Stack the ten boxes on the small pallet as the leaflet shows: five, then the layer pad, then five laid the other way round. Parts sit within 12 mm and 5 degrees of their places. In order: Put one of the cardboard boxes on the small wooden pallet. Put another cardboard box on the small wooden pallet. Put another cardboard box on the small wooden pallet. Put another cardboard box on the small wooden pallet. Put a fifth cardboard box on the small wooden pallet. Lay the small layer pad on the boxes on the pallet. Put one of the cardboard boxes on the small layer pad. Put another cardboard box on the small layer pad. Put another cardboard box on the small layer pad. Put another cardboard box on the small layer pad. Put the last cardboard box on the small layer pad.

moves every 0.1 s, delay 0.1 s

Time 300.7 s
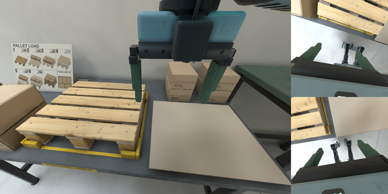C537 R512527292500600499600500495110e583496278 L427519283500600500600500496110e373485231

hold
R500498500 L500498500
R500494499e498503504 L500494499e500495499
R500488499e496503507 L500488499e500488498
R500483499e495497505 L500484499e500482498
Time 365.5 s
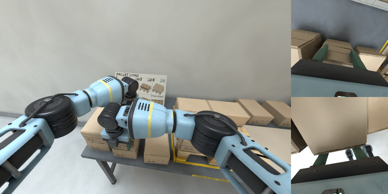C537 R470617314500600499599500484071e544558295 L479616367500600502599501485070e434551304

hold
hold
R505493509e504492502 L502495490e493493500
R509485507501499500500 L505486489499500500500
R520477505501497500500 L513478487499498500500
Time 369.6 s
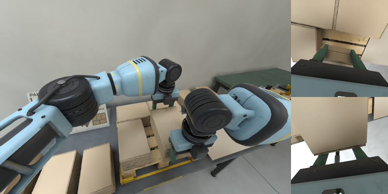C537 R531589292501600499598499521071e607545285 L520588344499600501598501522070e456535302

hold
hold
R495506510501498501500 L499507491499499499500
R492517512501496501500 L492519492499497499500
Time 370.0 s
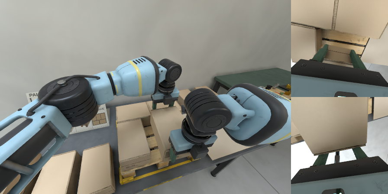C537 R531589292501600499598499521071e606546286 L519588344499600501598501522070e454536302

R490530513501497501500 L492533493499498499500
R490537513502499501500 L495540494
R490536512 L497538494499501499500
R490529513502500501500 L497531494
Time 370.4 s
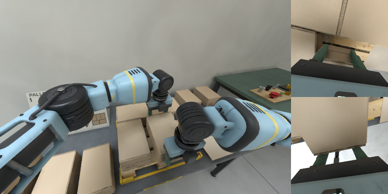C537 R528602294501600499597499526071e604553286 L514601345499600501596501527070e450543303

R489519514 L497522495
R489512513 L498515495e496505500
R492506512 L501509494
R495503510 L504506492
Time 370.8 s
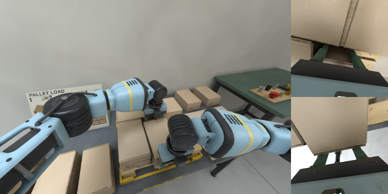C537 R525613296501600499597499526071e600559287 L510612347499600501596501527070e448548303

hold
L506502490
hold
hold
R498501505 L505502494
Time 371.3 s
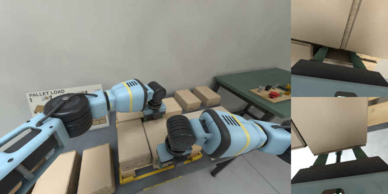C537 R524614297500600500597500526071e600560287 L509613348498600501596501527070e448549303

R499500502 L504500498
R500500499 L503491501
R500499498e501496501 L501478504
R500499500 L500467505
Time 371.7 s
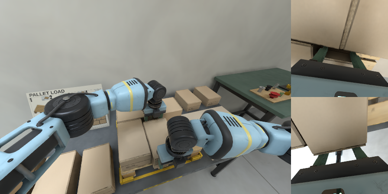C537 R524614296500600501597500525070e600560287 L510611348499600500597501526070e448548303

R499499503 L498466504
R497500509 L498476506
R496500514 L498487509
R497500514 L497495512
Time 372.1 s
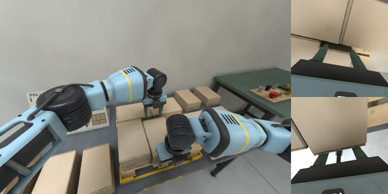C537 R523614298500600501597500526070e600558288 L509599351500600500597500526070e448542304

R497500512 L497498513
R498500508 L497499511
R499498503 L497500508
R501490498 L499500505
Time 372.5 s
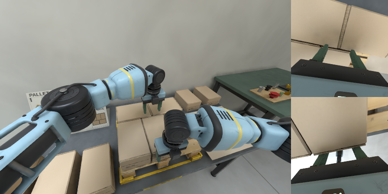C537 R522614302500600500597500526070e598558288 L508598355500600500597500526070e452542303

R501480495
R497470495500501500500 L498500501500501500500
R490464496499504500500 L495500501500503500500
R474473498499508500500e475484513 L489500502500508500500
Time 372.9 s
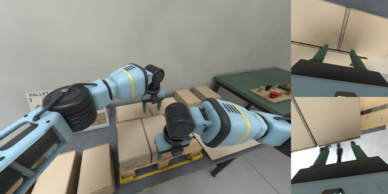C537 R521603301500600501597500524070e598555289 L507598356500600500597500524070e452542303

R459487499500512500500 L484501503500512500500
R450496500500515500500 L480501503500515500500e482497504
R447499500500516500500 L479501502500517500500
R446500501501516500500 L479500502500517500500
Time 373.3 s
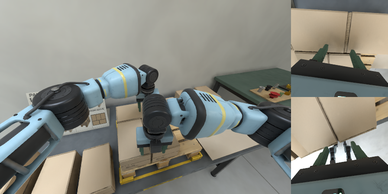C537 R503598300500600500600500505070e582550295 L500598357500600500600500505070e446541303

R445501502501517501500 L479500500500516500500
R446501503500517501500e448496502 L479500499500516501500
R447500505500516501500e449496498 L479500499500516501500
R456500505501513501500e456497496 L482500499500514500500
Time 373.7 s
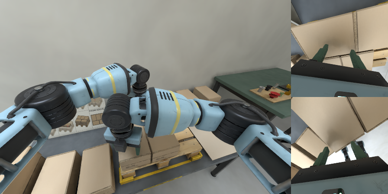C537 R479598302500600500598499479070e558550298 L491598357500600500598501479070e436541304

R467501503501510501500 L486500498499510500500
R483501502500506500500 L493500498499505500500
R495500501 L499499500500502500500
R500500501
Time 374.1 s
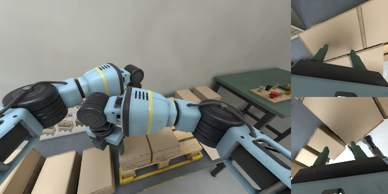C537 R468598303501600500594499467070e544549296 L486598357500600500594500467070e430541304

hold
B500501501
B500503506
B500508516
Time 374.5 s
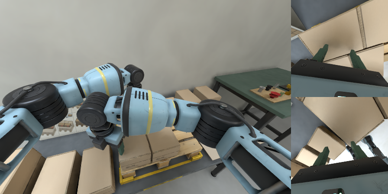C537 R467598303500600500594500467070e543549296 L486598357500600500594500467070e430541304

B499514528
B499520538
B499525547
B499528555
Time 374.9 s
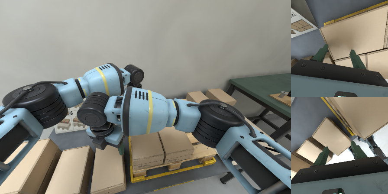C537 R467598303500600500594500467070e543549296 L486598357500600500594500467070e430541304

B498531562
B497534566
B497535568
B498535567
